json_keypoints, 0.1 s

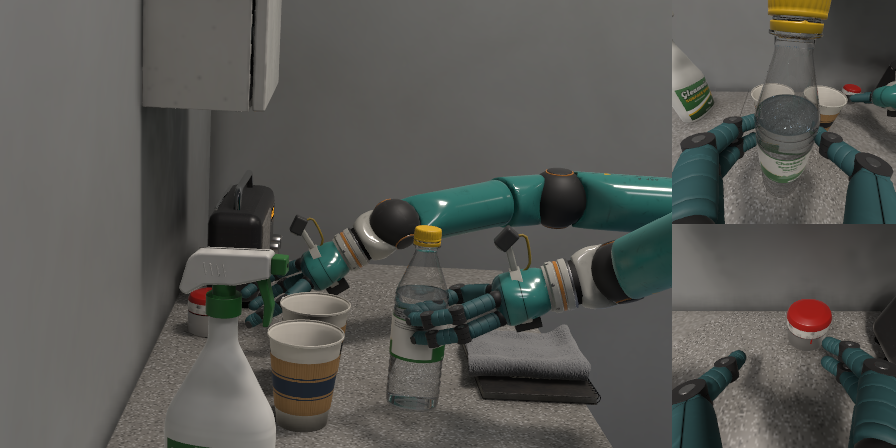R 860 -161 51, 83 8 -55, 9 -100 -1, 84, tips 0 -51 146, 12 50 147, -12 50 147. L 648 90 134, 94 -10 -32, -10 -99 0, 54, tips 0 37 145, 12 -33 146, -12 -34 147. Camera 783 1168 503, -2 -97 -24, -100 1 5
{"right": {"points": [760.1, -170.5, 117.5, 855.2, -109.7, 51.6, 864.4, -212.9, 51.0], "thumb": [0.0, -51.2, 145.8], "index": [11.5, 49.5, 147.0], "middle": [-11.5, 49.5, 146.6]}, "left": {"points": [535.1, 101.3, 172.1, 644.5, 53.0, 134.0, 651.9, 126.4, 133.7], "thumb": [0.0, 37.4, 145.1], "index": [11.5, -33.1, 146.4], "middle": [-11.5, -33.8, 146.6]}}

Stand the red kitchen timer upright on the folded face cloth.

{"right": {"points": [755.7, -190.5, 121.1, 859.5, -132.4, 66.8, 865.1, -236.1, 65.9], "thumb": [0.0, -51.4, 145.7], "index": [11.5, 49.6, 147.0], "middle": [-11.5, 49.9, 146.6]}, "left": {"points": [534.9, 101.3, 172.8, 645.0, 60.2, 134.6, 651.0, 119.2, 134.3], "thumb": [0.0, 27.5, 143.4], "index": [11.5, -25.6, 144.7], "middle": [-11.5, -26.0, 145.4]}}
